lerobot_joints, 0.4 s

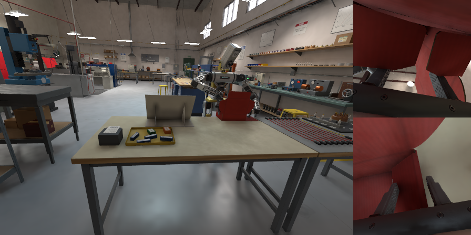R joints 80 36 -113 116 29 -69 100, 453 -114 59, 59 2 -81, 2 -100 -1, 55. L joints 17 39 -39 82 143 -56 72, 427 95 83, 19 -98 1, 98 19 0, 72. Torso joints 442. Base. Camera 1845 -714 485, -94 9 -32, 8 100 5
{"right_j1.pos": 79.5, "right_j2.pos": 35.7, "right_j3.pos": -113.3, "right_j4.pos": 116.3, "right_j5.pos": 29.3, "right_j6.pos": -69.4, "right_j7.pos": 99.9, "right_grip.pos": 50, "left_j1.pos": 16.7, "left_j2.pos": 39.1, "left_j3.pos": -39.1, "left_j4.pos": 82.0, "left_j5.pos": 143.1, "left_j6.pos": -56.4, "left_j7.pos": 71.6, "left_grip.pos": 65, "t1.pos": 441.5, "forward.pos": 0.0, "left.pos": 0.0, "turn_left.pos": 0.0}

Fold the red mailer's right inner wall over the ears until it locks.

{"right_j1.pos": 78.4, "right_j2.pos": 31.5, "right_j3.pos": -114.1, "right_j4.pos": 109.2, "right_j5.pos": 35.5, "right_j6.pos": -70.5, "right_j7.pos": 94.8, "right_grip.pos": 30, "left_j1.pos": 16.7, "left_j2.pos": 38.9, "left_j3.pos": -39.2, "left_j4.pos": 81.4, "left_j5.pos": 143.0, "left_j6.pos": -56.7, "left_j7.pos": 71.3, "left_grip.pos": 66, "t1.pos": 441.2, "forward.pos": 0.0, "left.pos": -0.1, "turn_left.pos": 0.0}
